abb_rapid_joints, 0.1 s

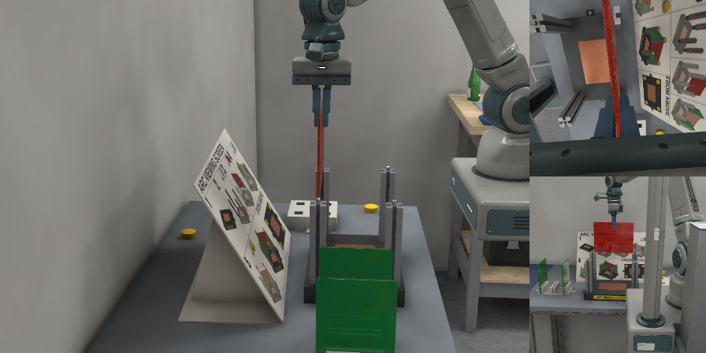R joints -12 25 29 88 -13 70 -46, 502 280 329, 1 0 -100, 100 -4 1, 5. Torso joints 613. Base. Camera 495 1586 619, 9 -95 -30, -100 -9 -2
MoveAbsJ [-11.7,24.7,28.6,88.0,-12.6,70.3,-45.6], vmax, fine, tool0;
g_MoveTo 4.6;
Set_torso [613.3];
Set_base [0.0,0.0,0.0];

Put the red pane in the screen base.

MoveAbsJ [-11.7,24.8,28.5,88.7,-12.7,69.4,-45.5], vmax, fine, tool0;
g_MoveTo 0.0;
Set_base [0.1,0.0,0.0];
